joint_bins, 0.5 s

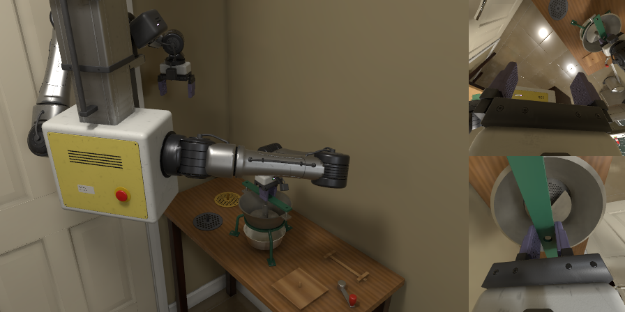R joints 65 76 -88 122 -107 72 -5, 384 -372 225, 3 4 -100, -80 60 0, 28. L joints 148 7 -116 101 -33 73 -110, 377 -43 604, 0 0 -100, 0 -100 0, 94. Torso joints 482. Base. Camera -912 -600 1069, 86 23 -46, 26 -97 -1

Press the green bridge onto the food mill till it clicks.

121 124 125 122 121 120 128 3 128 128 128 128 128 128 128 255 128 128 128 128
